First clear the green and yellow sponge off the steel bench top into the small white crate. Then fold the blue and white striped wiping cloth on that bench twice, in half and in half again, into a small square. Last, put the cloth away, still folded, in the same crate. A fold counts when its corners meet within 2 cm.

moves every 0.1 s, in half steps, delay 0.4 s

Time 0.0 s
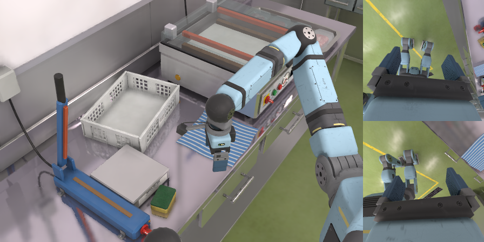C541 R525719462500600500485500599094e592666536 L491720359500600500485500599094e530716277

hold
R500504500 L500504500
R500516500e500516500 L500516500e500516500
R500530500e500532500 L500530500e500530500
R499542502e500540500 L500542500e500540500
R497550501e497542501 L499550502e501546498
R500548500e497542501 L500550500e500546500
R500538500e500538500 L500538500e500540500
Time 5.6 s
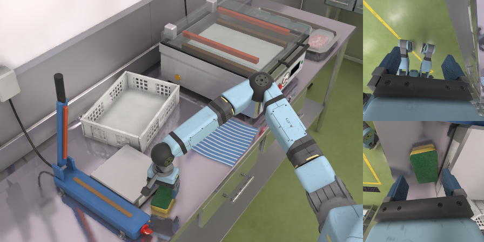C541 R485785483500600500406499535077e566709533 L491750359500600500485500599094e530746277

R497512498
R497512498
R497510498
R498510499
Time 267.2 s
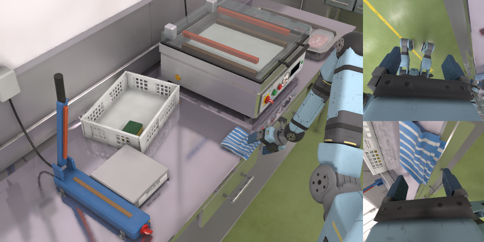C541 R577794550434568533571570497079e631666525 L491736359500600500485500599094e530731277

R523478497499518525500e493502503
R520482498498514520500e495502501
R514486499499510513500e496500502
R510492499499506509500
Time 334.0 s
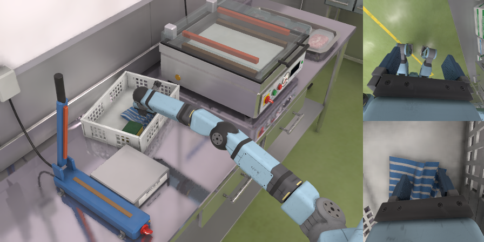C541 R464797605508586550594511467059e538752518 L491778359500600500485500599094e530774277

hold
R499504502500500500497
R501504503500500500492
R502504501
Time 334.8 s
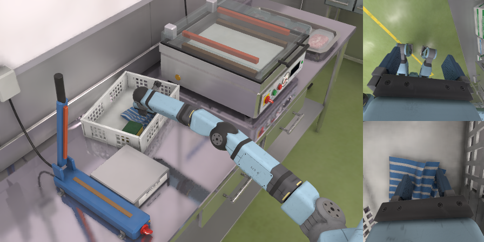C541 R465797605508586550594511467051e538751519 L491778359500600500485500599094e530774277

hold
R502504501
hold
hold
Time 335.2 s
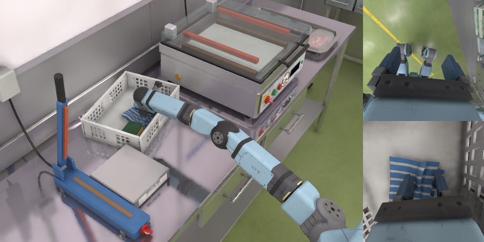C541 R465797605508586550594510466047e539751519 L491778359500600500485500599094e530774277

R502504501500500500495
hold
R503504499
hold
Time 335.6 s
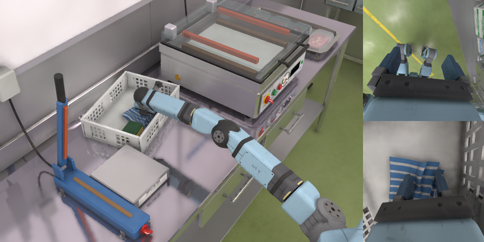C541 R466797605508586550594510466047e539750519 L491778359500600500485500599094e530774277

R502504501
hold
R502502501
R499498502
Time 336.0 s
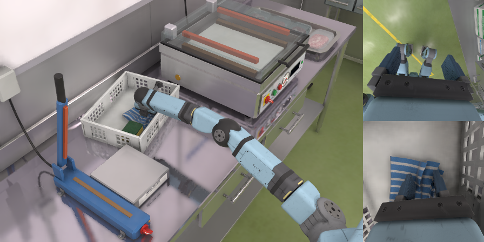C541 R466797604508586550594510466042e540749519 L491778359500600500485500599094e530774277

R499492502
R500488500
R501482498
R500478500
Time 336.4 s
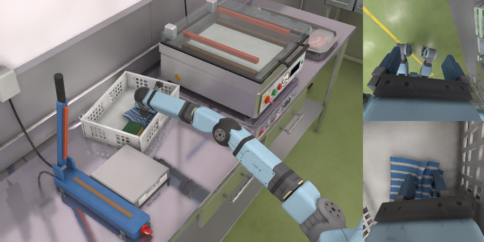C541 R466797604508586550594510466042e540748519 L491778359500600500485500599094e530774277

R500476500e497490493
R500476500
R500484500
R500496500
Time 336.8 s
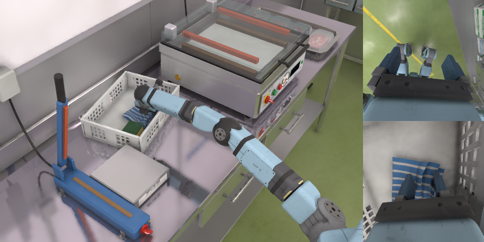C541 R466794604508586550594510466042e540747519 L491778359500600500485500599094e530774277

hold
hold
R500494500497498505504
R499490502494498510512
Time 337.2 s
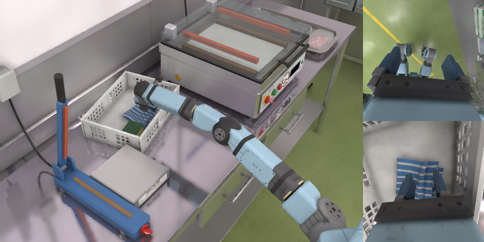C541 R466790605508586550594510466042e540746518 L491778359500600500485500599094e530774277

R498484503489496514500
R496480502485496517513
R499480502484496519500
R499478497484496519509
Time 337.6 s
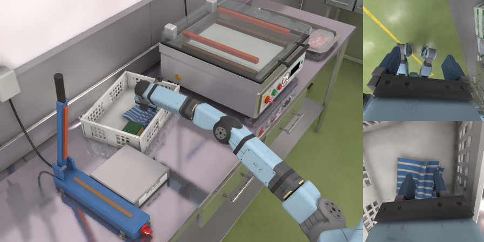C541 R466789605506587548594512467042e541745519 L491778359500600500485500599094e530774277

R501478498484500519500
R499478497484504519509
R502480497484506519500
R505480496486506520509
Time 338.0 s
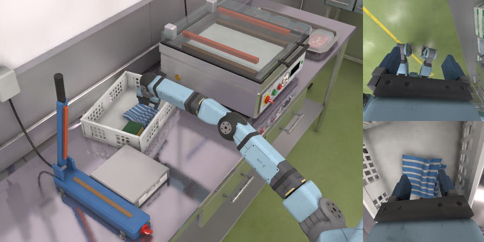C541 R466785605492592538592521468071e545744522 L491778359500600500485500599094e530774277

R506478494486504520500
R506478494486504520505
R504482493488504516500
R503488495491504511500
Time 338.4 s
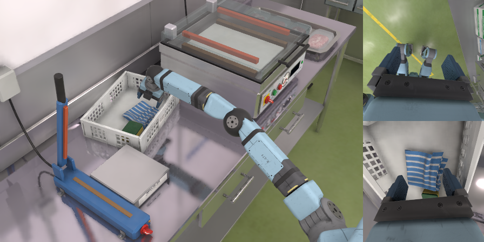C541 R466780604480594528588530462089e550742525 L491778359500600500485500599094e530774277

hold
hold
hold
hold
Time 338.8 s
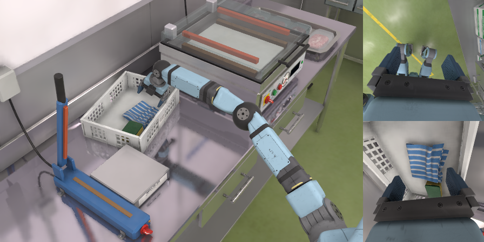C541 R467776603468593519582537456094e558738529 L491778359500600500485500599094e530774277

R501506503502500497492
R501512505506500494477
R498520508511500490500
R497524510514500488484
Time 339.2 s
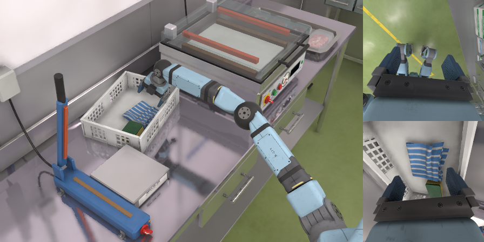C541 R467776603467593519581538455094e559738530 L491778359500600500485500599094e530774277

R497526510517498487500
R497528510515498486490
R495526509514500488500
R492526509514500488493
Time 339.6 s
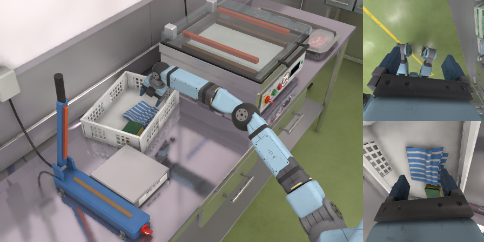C541 R467779604473593524583536458062e557738529 L491778359500600500485500599094e530774277

R491526507513500489500
R491526507510502492493
R491524507510502492500
R492526505510500492500
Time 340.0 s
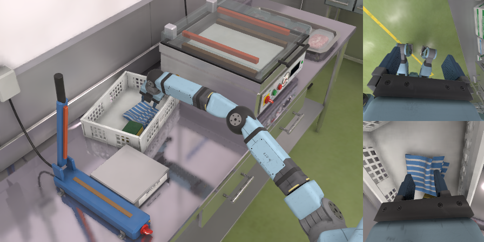C541 R466785606482592535587532462037e552740527 L491778359500600500485500599094e530774277

R495526504507500492500
R498526503501502494500
R499522502500502496500
R500516500499502497503
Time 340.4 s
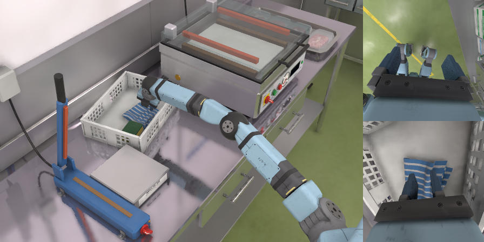C541 R464791607489590543589529464030e547745524 L491778359500600500485500599094e530774277

hold
R498502499
R498502499500500500495
hold
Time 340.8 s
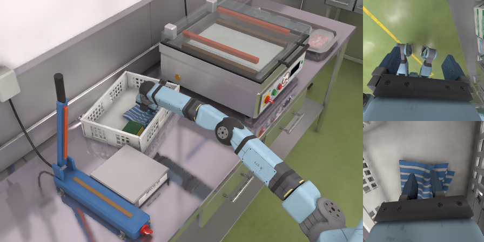C541 R464796608493589544590525464030e543750522 L491778359500600500485500599094e530774277

hold
hold
hold
R502502501501500498495
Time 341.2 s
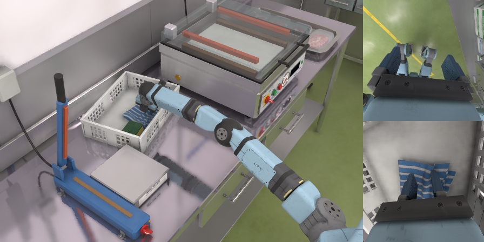C541 R463796608493589544590525463033e542751522 L491778359500600500485500599094e530774277

R502504501502500497489
R503504499500500496500
R504502498498502496494
R504502498498502496500
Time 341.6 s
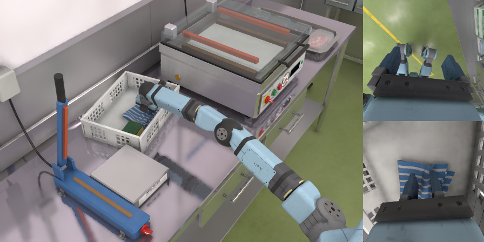C541 R463796608493589544590525463023e542751522 L491778359500600500485500599094e530774277

R505502499498502496496
R507502497499502495500e491504492
R508502498499502495495
R507502497498502496500
